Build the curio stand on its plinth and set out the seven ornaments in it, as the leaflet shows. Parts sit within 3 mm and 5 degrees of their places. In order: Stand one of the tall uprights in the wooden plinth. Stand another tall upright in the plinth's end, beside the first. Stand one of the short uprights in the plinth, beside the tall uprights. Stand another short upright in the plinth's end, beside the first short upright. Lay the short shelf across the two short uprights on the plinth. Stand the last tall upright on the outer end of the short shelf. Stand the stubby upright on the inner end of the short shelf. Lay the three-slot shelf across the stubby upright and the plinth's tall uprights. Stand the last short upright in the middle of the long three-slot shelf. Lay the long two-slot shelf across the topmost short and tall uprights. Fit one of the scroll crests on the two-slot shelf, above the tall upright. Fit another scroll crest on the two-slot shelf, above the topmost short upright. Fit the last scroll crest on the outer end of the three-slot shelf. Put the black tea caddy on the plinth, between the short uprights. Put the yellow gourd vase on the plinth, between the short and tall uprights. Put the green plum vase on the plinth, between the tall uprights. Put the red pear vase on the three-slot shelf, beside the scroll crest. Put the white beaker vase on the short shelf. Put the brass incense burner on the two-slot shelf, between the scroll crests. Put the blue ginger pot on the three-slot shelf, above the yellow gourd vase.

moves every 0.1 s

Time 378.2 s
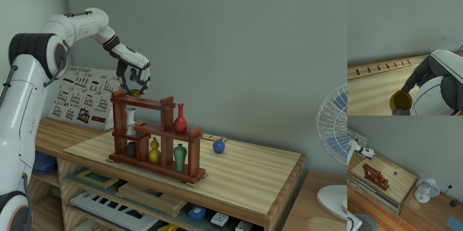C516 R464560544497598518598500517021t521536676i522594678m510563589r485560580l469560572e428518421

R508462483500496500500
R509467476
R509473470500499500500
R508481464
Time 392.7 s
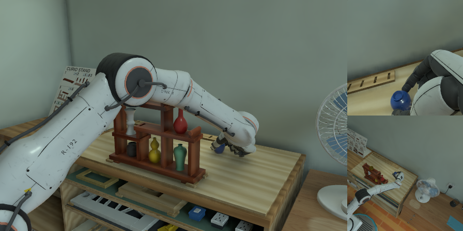C516 R547610523455563563581500558022t521535676i521598678m509561596r486557587l470557578e478528404

R500477499m500500496r500501496l500501497
R499470499
R497462498500500500500m500501497r500501496l500501497
R495456497501502500500
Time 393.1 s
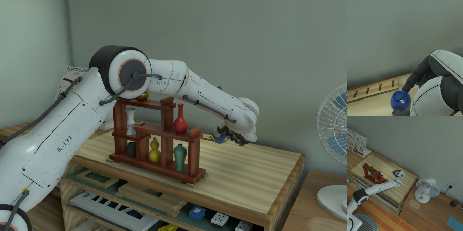C516 R546598523455563564581500558022t521535676i521598678m509561592r486558582l470559574e475523401

R491453494500504500500m500502498r500502498
R487454492500506500500
R485453492500508500500m500502498r499502499
R485455492499508500500
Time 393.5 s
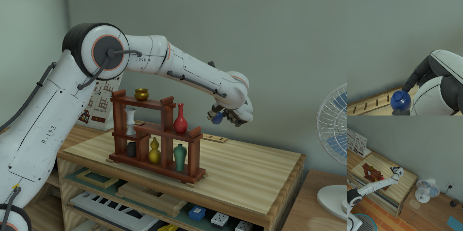C516 R542578520461562568587500550024t521535676i521598678m509564590r486560580l469559573e464512394

R485455493499507500500
R486457493500507500500
R486455491500507500500
R486454490499507500500
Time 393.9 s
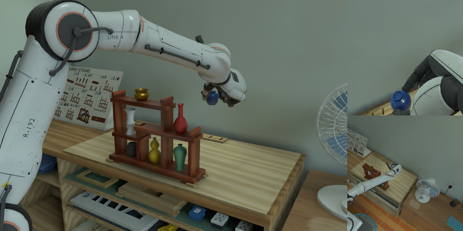C516 R536559518469562572592500539024t521535676i521598678m509564589r485560580l469559573e452504387

R487455491499508500500
R487458491500508500500
R484464489500508500500
R481470487499509500500
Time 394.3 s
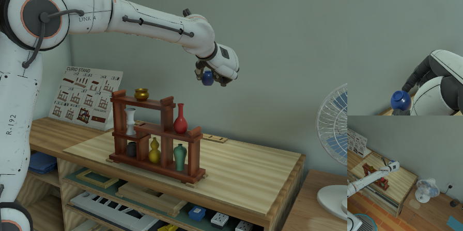C516 R531541514479562576596500527024t521536676i521598678m509564589r485560580l469559573e442499380

R480479486499510500500
R481488487499510500500
R481495487499509500500
R482497487499508500500
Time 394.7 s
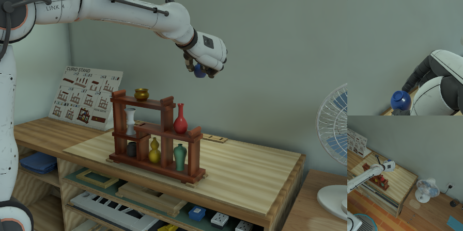C516 R523535508490562578599500512024t521536676i521598678m509564589r485560580l469559573e432496371

R481497487499508500500
R480497487499509500500
R479498485499510501500
R477499484499510501500
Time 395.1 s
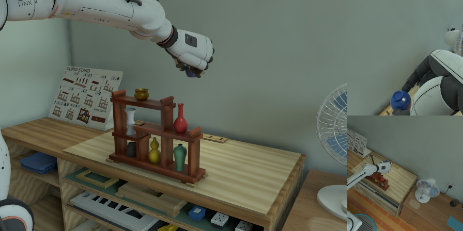C516 R516534502501562578600500498024t521536676i521598678m509564589r485560580l469559573e425495363

R474498482499512500500
R471497480499514500500
R468496478499516500500
R467496477499517500500
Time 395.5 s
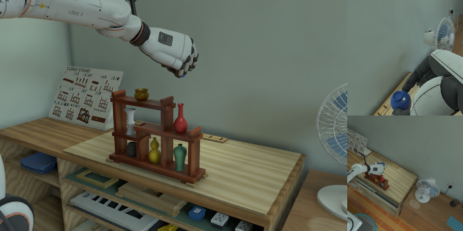C516 R504532494518562576597500478024t521536676i521597678m509564589r485560580l469559573e420495354

R467496477499516501500
R468498479499515501500
R466502480499515501500
R464506480499515501500
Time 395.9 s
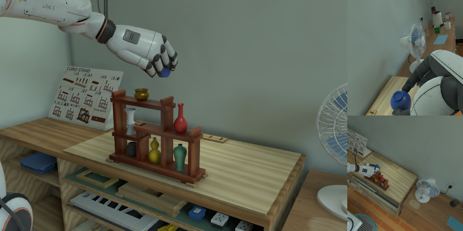C516 R490531484536562570589500455023t521536676i521597678m509564589r485560580l469559573e421496349

R463512482499514501500
R463519485499512501500t500514497i502486497r500501499
R465526488499511501500
R469533490499510501500
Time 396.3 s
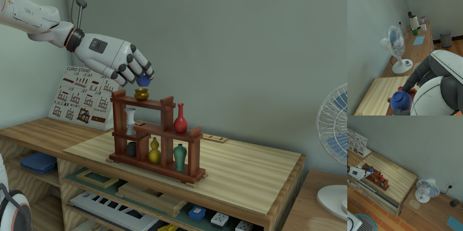C516 R475538476548561562579500438023t520536676i521597678m509564589r486561580l469559573e424495351

R479540493499506501500
R490545496
R497548497
R500546498
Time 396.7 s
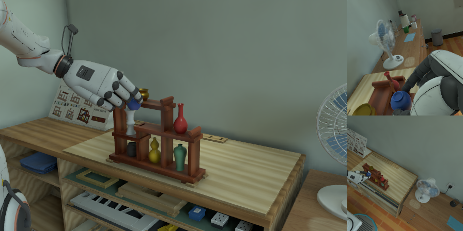C516 R470557474552561559575500434023t520536676i521597678m509564589r486561580l469559573e424495356

R503537502499500501500
R506528505
R506519506
R505511504
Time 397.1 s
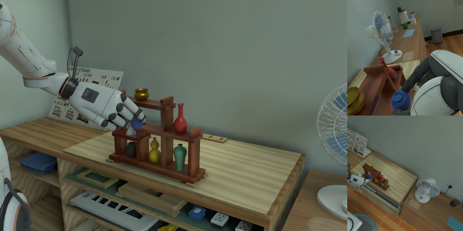C516 R471570476552562559575500434023t520536676i521597678m509564589r486561580l469559573e423495363

R503504502
R501501500
hold
hold
hold
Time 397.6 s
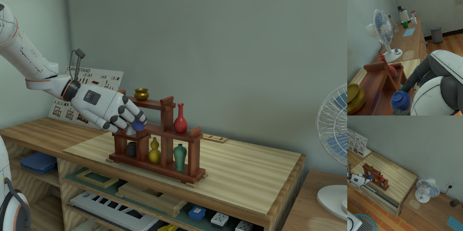C516 R472571477551562559575500434023t520536676i521597678m509564589r486561580l469559573e423495364

hold
R501500499
R502500499t503515497
hold
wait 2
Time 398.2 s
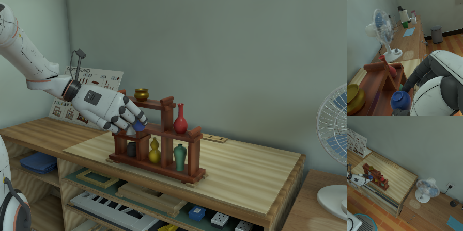C516 R472571477551562559575500434023t521536676i521597678m509564589r486561580l469559573e423495364

R501499500
R502500502
R503501503500499500500
R504501503
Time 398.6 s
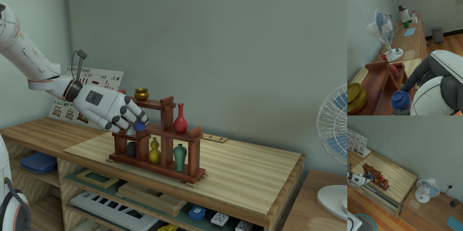C516 R473572478551563559576500435023t521536676i521597678m509564589r486561580l469559573e423495365

R504500503
R504499504
R504499504500499500500
R504500503
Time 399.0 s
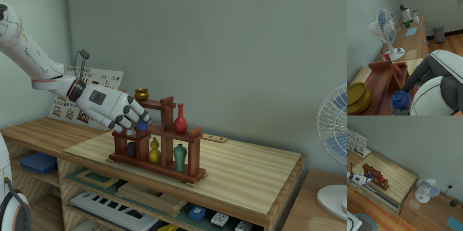C516 R475572480550563559576500435023t521536676i521597678m509564589r486561580l469559573e423495366

R504500503
R504500504
R504500504t501514497
R504499503
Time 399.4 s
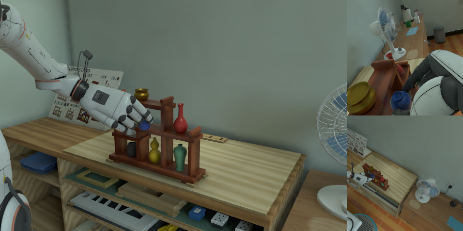C516 R476572482550563559576500435023t521536676i521597678m509564589r486561580l469559573e423495368

R504499503
R504499503
R504499503
R504499504
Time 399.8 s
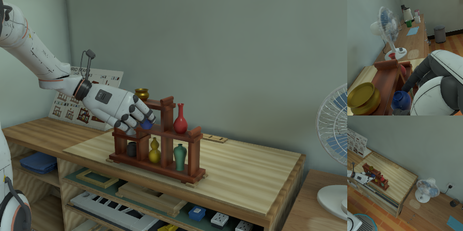C516 R478572484550563559576500435023t521536676i521597678m509564589r486561580l469559573e423495369

R503500504
R503500504
R504499503
R504499503
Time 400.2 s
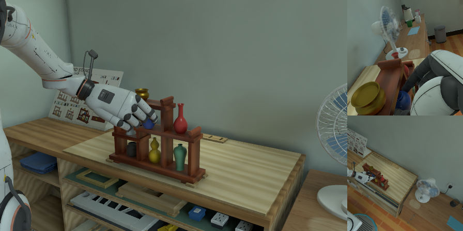C516 R479572486550563559576500435023t521536676i521597678m509564589r486561580l469559573e423495372

R502500502
R501500501
R501501499
R501501498
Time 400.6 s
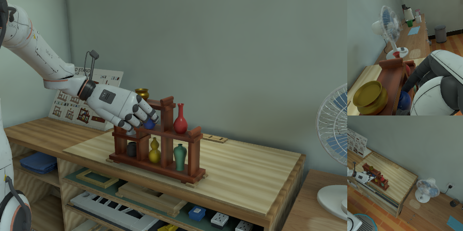C516 R480573487550563559576500435023t521536676i521597678m509564589r486561580l469559573e423496373

R500501498
R500500499
R501501499
R501501499
R500499499
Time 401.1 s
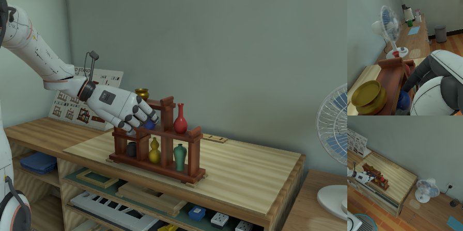C516 R480573487550562560576500435023t522536676i522597678m509564589r486561580l469559573e423496373

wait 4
Rt500514497
Rt500512497i502488497
Rt500505499i501495499
Rt500499500i500501500
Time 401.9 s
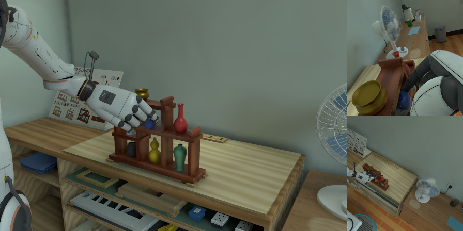C516 R480573487550563560576500435024t521535676i522598678m509564589r486561580l469559573e423496373

hold
Rt500498500i499502500
Rt500498500i500502500
Rt500497500i500503500
hold
Rt500498500i500501500m500498507r500500504l501498505
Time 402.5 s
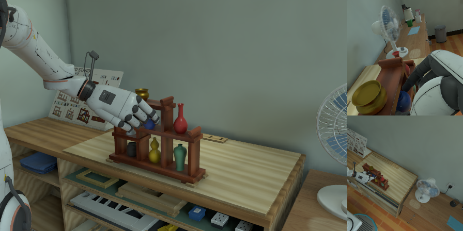C516 R480573487550563560576500435030t521532677i521602678m509564589r486561580l469559573e423496373

Rm500499508r500499506l500498504
Rm500500508r500497510l501496505
Rm500500508r500498505l501498506
Rm500499507r500500504
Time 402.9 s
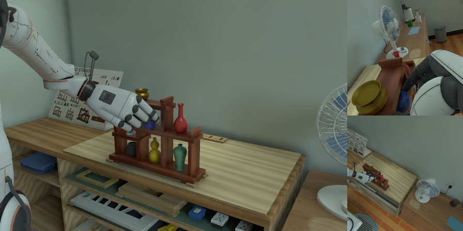C516 R480573487550563560576500435030t521531676i522602678m509563601r486558589l470555580e423496373

Rm500498506r500500503l500501504
R499500498501502500500m500500503l500500503
R496500497502504498500m500500502r500499502
R494500497502505497500r500499502
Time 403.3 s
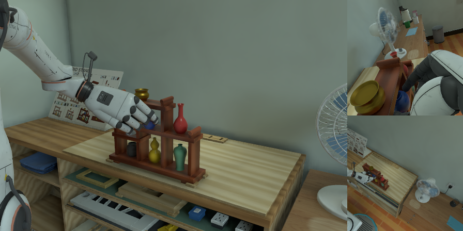C516 R479573486554561559574500433029t521531676i522602678m509562605r486558592l470555584e423496374

R494501497502506497500
R495501497503506497500
R494501497503506497500
R494500496502506497500
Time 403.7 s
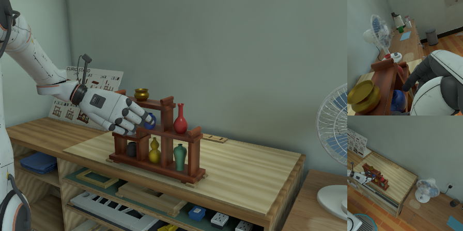C516 R476573485562556556567499426029t521531677i522602678m509562605r486557593l470555584e422497378

R494501496502507497500
R495502497503506497500
R495502497503506497500
R496502497503506497500
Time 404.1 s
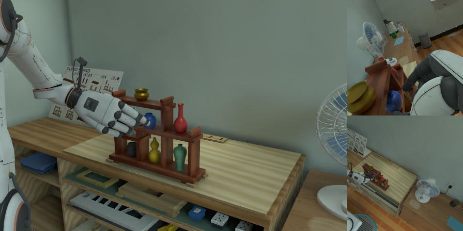C516 R474574483569551551560499420029t521531677i522602678m509562605r486557593l470555584e420498383

R495502497503506497500t500505500i500495500
R495502497502505497500
R496501497502504498500i500495500
Rt500504500i499495500
